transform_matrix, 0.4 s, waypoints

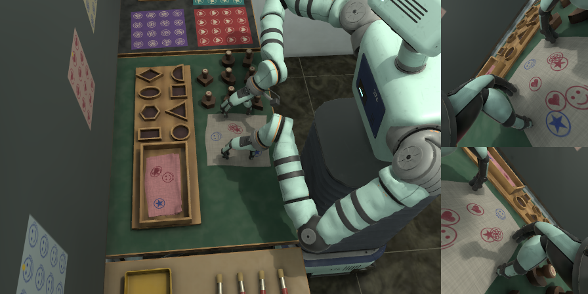R 420 -169 22, 0 0 -100, 100 5 0, 60, tips 13 3 104, 18 75 105, 3 76 105. L 432 -8 23, 0 1 -100, -98 20 0, 59, tips 13 -3 105, 18 -75 105, 3 -76 105. Base. Camera 581 623 1095, -7 -53 -85, -100 9 3
right matrix: -0.046 0.999 0.003 0.420 0.999 0.046 0.000 -0.169 0.000 0.003 -1.000 0.022; gripper: 0.060; thumb: 0.013 0.003 0.104; index: 0.018 0.075 0.105; middle: 0.003 0.076 0.105
left matrix: -0.200 -0.980 0.002 0.432 -0.980 0.200 0.009 -0.008 -0.009 -0.001 -1.000 0.023; gripper: 0.059; thumb: 0.013 -0.003 0.105; index: 0.018 -0.075 0.105; middle: 0.003 -0.076 0.105
base: 0.000 0.000 0.000

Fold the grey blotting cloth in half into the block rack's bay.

right matrix: -0.046 0.999 0.003 0.421 0.999 0.046 0.001 -0.167 0.001 0.003 -1.000 0.016
left matrix: -0.200 -0.980 0.001 0.433 -0.980 0.200 0.008 -0.008 -0.008 0.000 -1.000 0.014; thumb: 0.013 -0.004 0.105
